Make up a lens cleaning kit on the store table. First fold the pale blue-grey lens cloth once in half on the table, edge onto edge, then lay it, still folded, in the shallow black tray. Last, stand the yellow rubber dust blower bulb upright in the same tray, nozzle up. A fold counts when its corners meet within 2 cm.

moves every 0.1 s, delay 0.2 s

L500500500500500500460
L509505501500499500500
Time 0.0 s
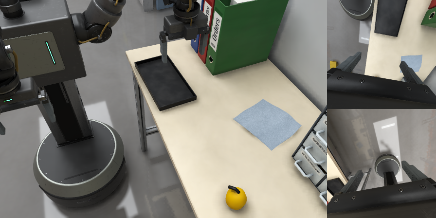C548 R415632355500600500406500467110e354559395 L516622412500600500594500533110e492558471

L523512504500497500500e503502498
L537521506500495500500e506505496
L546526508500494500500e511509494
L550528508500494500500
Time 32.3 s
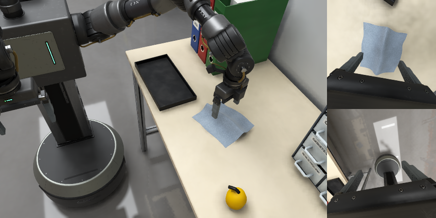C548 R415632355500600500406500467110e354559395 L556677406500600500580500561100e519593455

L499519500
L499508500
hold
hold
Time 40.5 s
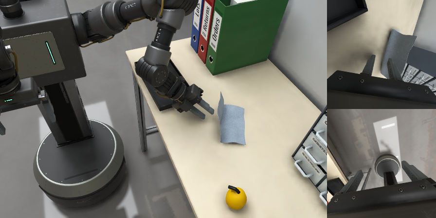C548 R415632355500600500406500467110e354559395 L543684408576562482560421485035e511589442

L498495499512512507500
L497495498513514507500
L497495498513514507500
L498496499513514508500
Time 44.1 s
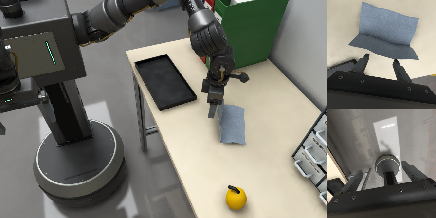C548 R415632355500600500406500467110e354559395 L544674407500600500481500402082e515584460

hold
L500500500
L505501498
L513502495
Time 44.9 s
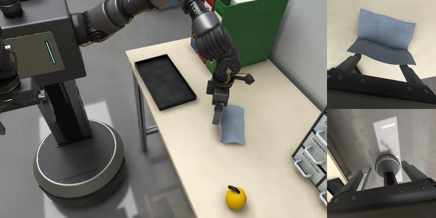C548 R415632355500600500406500467110e354559395 L550676405500600500481500402110e515586455

L523510496
L521514496
L517518497
L513521498
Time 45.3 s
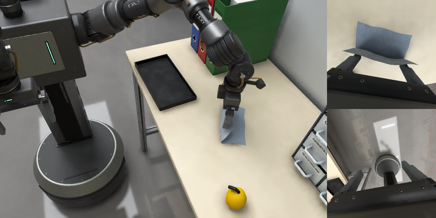C548 R415632355500600500406500467110e354559395 L558679403500600500481500402110e516591449

L507523499
L502524500
L499519500
hold
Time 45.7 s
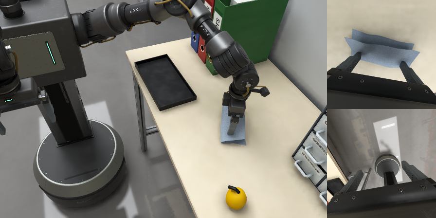C548 R415632355500600500406500467110e354559395 L562688402500600500481500402110e518597446

L499503500
hold
hold
L500501500
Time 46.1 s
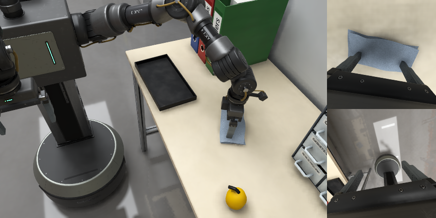C548 R415632355500600500406500467110e354559395 L562691402500600500481500402110e518598447

L500503500
L500505500
L500506500
L500507500
hold
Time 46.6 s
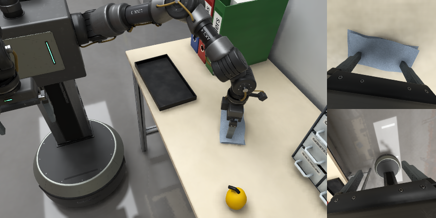C548 R415632355500600500406500467110e354559395 L562691402500600500481500402110e518598446

hold
L500507500500500501490
L500507500500500501490
L500506500500500501490
L501506501500500500490
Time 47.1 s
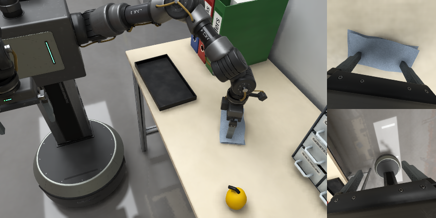C548 R415632356500600500406500467110e354559395 L562691402500600500481500402101e518599446

L501506501500500500490
L500507501500500500490
L500507501500500501490
L500506501500500501490
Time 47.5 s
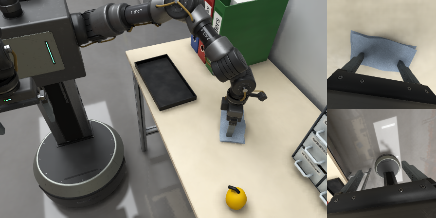C548 R415632355500600500406500467110e354559395 L562691402501600500481500402091e518598446

L501506501500500501490
L501506500500500500490
L501507500500500500490
L500506500500500500490
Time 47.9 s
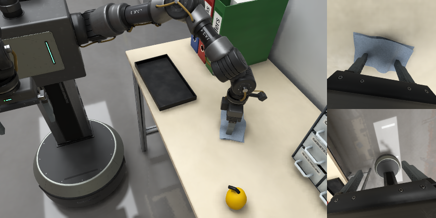C548 R415632355500600500406500467110e354559395 L562691402500600500481500402072e518599446

L500506501500500501490
L501506501500500501490
L501507501500500500490
L501507501500500500490
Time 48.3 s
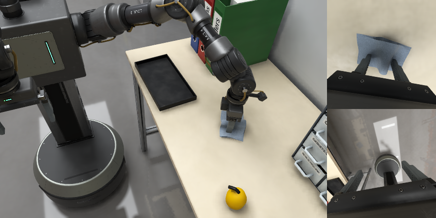C548 R415632355500600500406500467110e354559395 L561691402500600500481500402053e518598446

L500506501500500500490
L501506501500500501490
L501506500500500501490
L501507500500500501490
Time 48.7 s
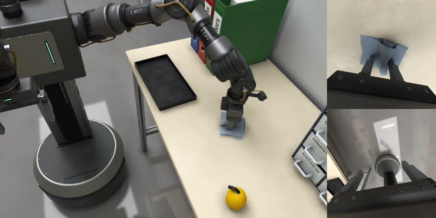C548 R415632355500600500406500467110e354559395 L561691402500600500481500402035e518598446

L500507500500500500490
L500506501500500500490
L500506501500500500490
L501506500500500501490
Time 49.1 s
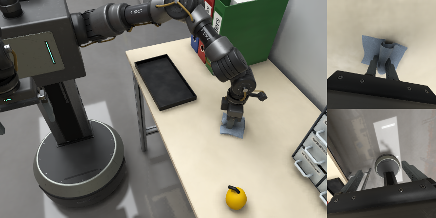C548 R415632356500600500406500467110e354559395 L561691402500600500481500402019e518598446

L501507501500500501491
L501506501500500500493
L501506502501500500495
L501507502501500500495
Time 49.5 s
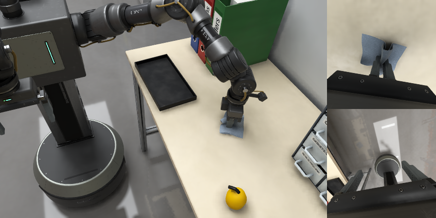C548 R414632355500600500406500467110e354559395 L561691402500600499481499402009e519599446

hold
hold
hold
L501507502500500501490
hold
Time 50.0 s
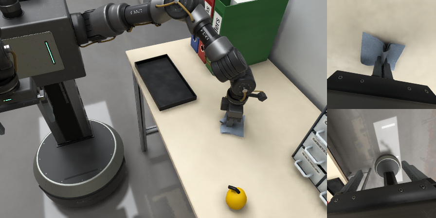C548 R414632355500600500406500467110e354559395 L561691402500600500481500402003e518598446

hold
hold
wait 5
L501505502501500500540
L501504502501500500540
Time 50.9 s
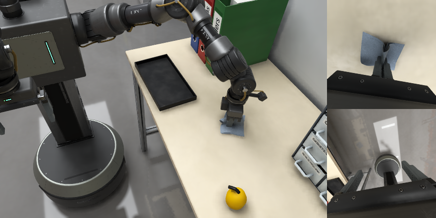C548 R415632355500600500406500467110e354559395 L561691402500600499481499402003e519599447

L501502501501500500540
L500499501501499501540
L500495500500499500540
L500490500500500500535
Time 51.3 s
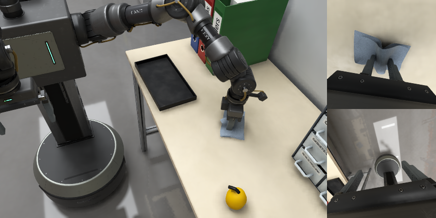C548 R415632355500600500406500467110e354559395 L562691402500600500481500402043e518598447

L500480500
L499472500
L499466500
L500465500
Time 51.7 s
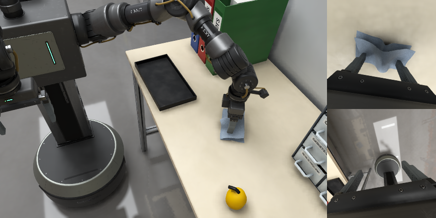C548 R415632355500600500406500467110e354559395 L562685402500600500481500402085e517595447

L500469500
L500475499
L499485500
L500494500
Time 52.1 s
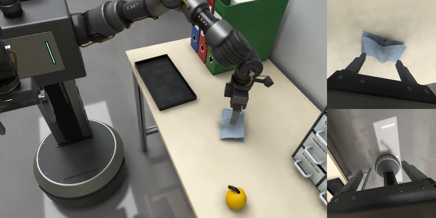C548 R415632355500600500406500467110e354559395 L562674402500600500481500402085e514590447

L500499500
hold
hold
L512508499
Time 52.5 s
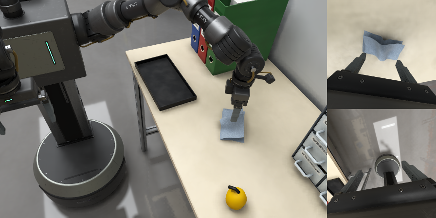C548 R415632355500600500406500467110e354559395 L562671402500600500481500402085e513588446

L524517497
L527531498
L520539498
L509538500
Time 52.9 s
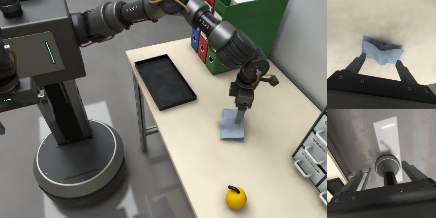C548 R415632355500600500406500467110e354559395 L568676401500600500481500402085e514595441

L503531500
L500517500
hold
hold
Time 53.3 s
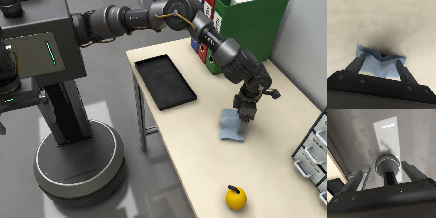C548 R415632355500600500406500467110e354559395 L571689401500600500481500402085e517603440

hold
L499500500
L499500500500500500490
L500500500500500500490
L500500500500500500490
L500500500500500500490
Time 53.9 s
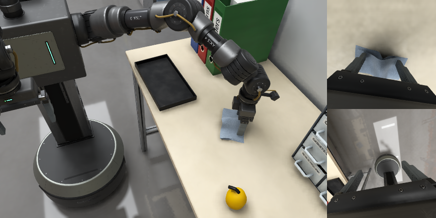C548 R415632355500600500406500467110e354559395 L571689401500600500481500402085e517603440

L499500500500500500490
L500499500500500500490
L500499500500500500490
L500500500500500500490
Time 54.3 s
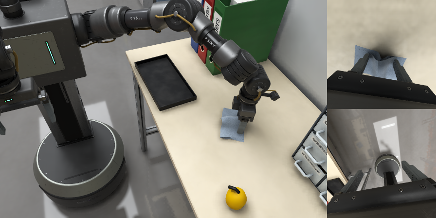C548 R415632355500600500406500467110e354559395 L571689401500600500481500402065e517603440

L499500500500500500490
hold
hold
hold
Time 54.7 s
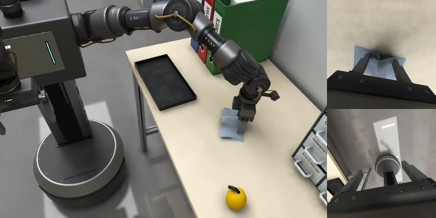C548 R415632355500600500406500467110e354559395 L571689401500600500481500402065e517603440

L500500500500500500490
L500500500500500500490
L500500500500500500490
L500500500500500500490
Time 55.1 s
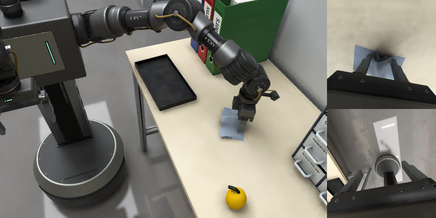C548 R415632355500600500406500467110e354559395 L571689401500600500481500402055e517603440

L500499500500500500490
L500499500500500500490
L500499500500500500490
L500500500500500500490
